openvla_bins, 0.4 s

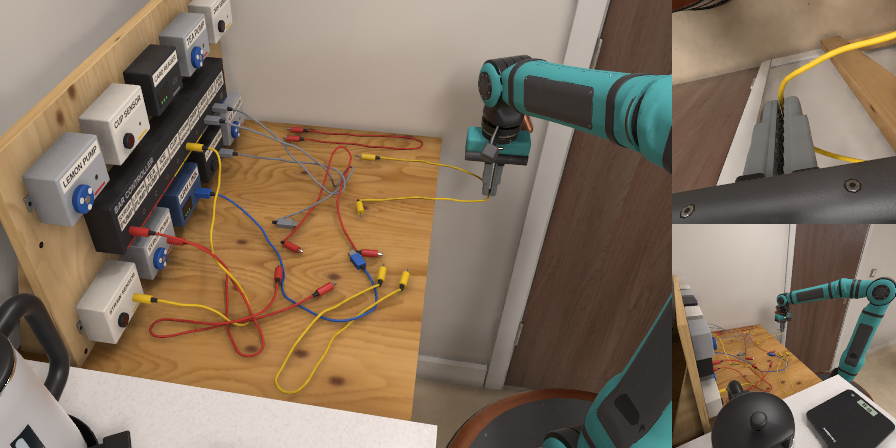R 296 -69 1205, 1 77 64, -98 -10 15, 3. Camera 738, -1 -76 -65

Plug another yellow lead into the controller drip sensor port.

126 133 133 128 128 128 0
